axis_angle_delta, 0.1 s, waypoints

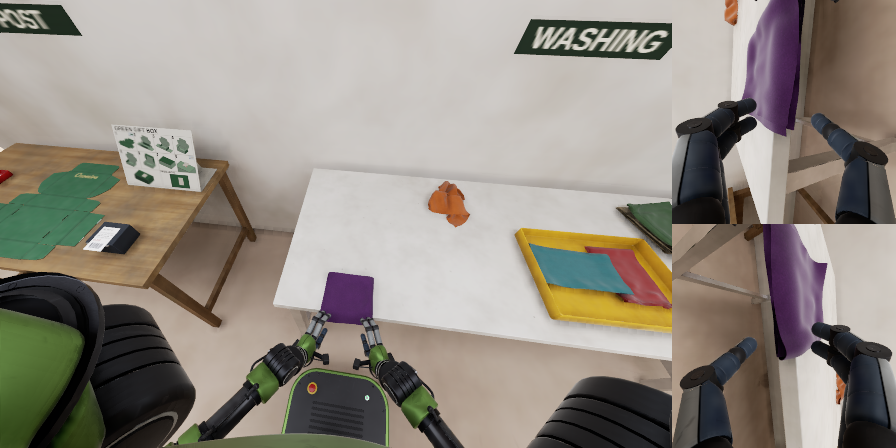R 320 -60 8, 82 38 -42, 46 0 89, 60, tips 0 -39 145, 12 38 147, -12 38 147. L 319 81 10, 83 -36 -43, -46 0 -89, 60, tips 0 39 146, 12 -38 146, -12 -38 147. Base. Head 8 52. Camera 104 11 861, 61 9 -79, 14 -99 0

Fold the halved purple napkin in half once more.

right position: 0.9 0.0 -0.8; rotation: -0.11 -0.99 0.00 2.1; gripper: 5.5; thumb: 0.0 0.2 0.0; index: 0.0 -0.4 0.0; middle: 0.0 -0.2 0.0
left position: 0.9 -0.3 -1.0; rotation: -0.11 -0.99 0.00 2.1; gripper: 5.4; thumb: 0.0 -0.3 0.0; index: 0.0 0.3 0.0; middle: 0.0 0.4 0.0
base: 0.0 0.0 0.0
head: 0.3 -0.1
